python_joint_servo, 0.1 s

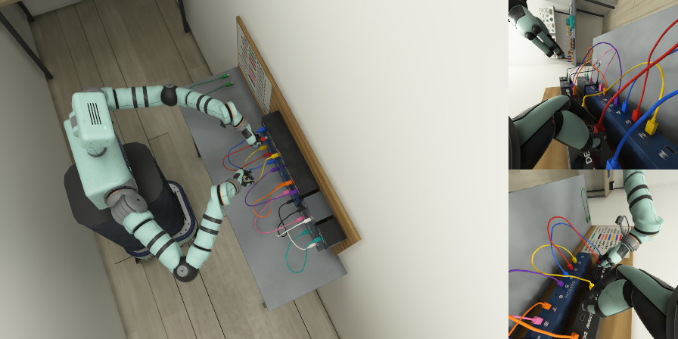R joints 40 80 -17 120 90 -64 -17, 517 -297 1130, 66 -26 -71, 37 93 0, 0, tips 13 32 105, 14 47 105, 5 36 63. L joints 84 10 -43 58 76 -66 -34, 629 -134 1090, 66 -2 -75, 6 100 3, 3, tips 14 -29 104, 13 -51 105, 6 -38 52. Torso joints 283. Base. Camera 298 -740 2576, 16 31 -94, 91 -41 2
right.servo_j([0.690, 1.402, -0.295, 2.091, 1.563, -1.112, -0.297])
right.gripper.move(0.000)
right.move_thumb(0.013, 0.032, 0.105)
right.move_index(0.014, 0.047, 0.105)
right.move_middle(0.005, 0.036, 0.063)
left.servo_j([1.460, 0.167, -0.753, 1.017, 1.321, -1.147, -0.600])
left.gripper.move(0.003)
left.move_thumb(0.014, -0.029, 0.104)
left.move_index(0.013, -0.051, 0.105)
left.move_middle(0.006, -0.038, 0.052)
torso.move(0.283)
base.move(0.000, 0.000, 0.000)

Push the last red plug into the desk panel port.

right.move_middle(0.006, 0.036, 0.062)
left.servo_j([1.491, 0.145, -0.732, 0.931, 1.401, -1.174, -0.687])
left.gripper.move(0.000)
left.move_thumb(0.014, -0.041, 0.100)
left.move_index(0.015, -0.039, 0.101)
left.move_middle(0.006, -0.038, 0.053)
